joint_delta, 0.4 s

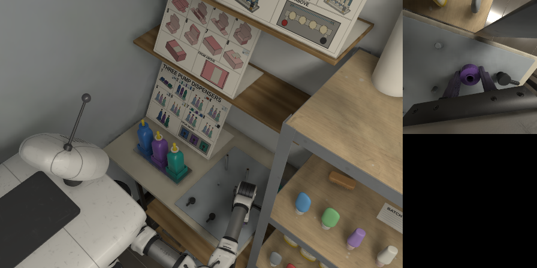R joints 90 83 -93 112 -97 90 -99, 621 -254 21, 0 0 -100, -86 -51 0, 41. Torso joints 592. Base. Camera 5 -603 1423, 46 43 -78, 67 -74 -1

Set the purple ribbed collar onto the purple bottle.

R485526554530546541494494 T503
